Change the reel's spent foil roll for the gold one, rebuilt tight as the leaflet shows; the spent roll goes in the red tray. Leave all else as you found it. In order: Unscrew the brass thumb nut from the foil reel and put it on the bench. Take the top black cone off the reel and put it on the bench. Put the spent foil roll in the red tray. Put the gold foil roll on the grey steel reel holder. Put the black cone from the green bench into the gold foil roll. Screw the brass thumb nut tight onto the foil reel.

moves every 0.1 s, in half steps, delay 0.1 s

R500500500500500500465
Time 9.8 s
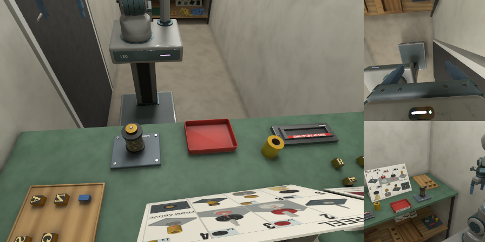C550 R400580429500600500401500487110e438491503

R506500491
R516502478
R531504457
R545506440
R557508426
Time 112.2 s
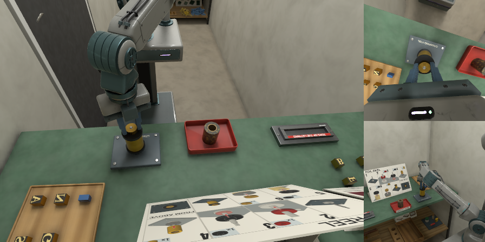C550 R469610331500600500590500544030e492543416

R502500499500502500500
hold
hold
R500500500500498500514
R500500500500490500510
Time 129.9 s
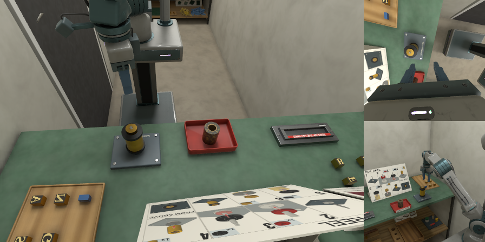C550 R468583346500600500464500593048e484518432

hold
hold
hold
hold
hold
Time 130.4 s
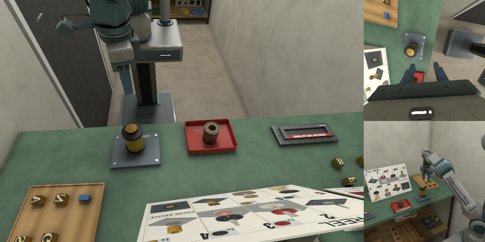C550 R468583346500600500464500593048e484518432

hold
hold
hold
hold
hold
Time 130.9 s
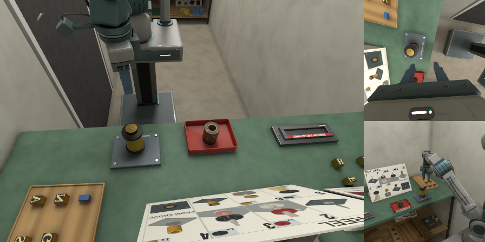C550 R468583346500600500464500593048e484518432

done
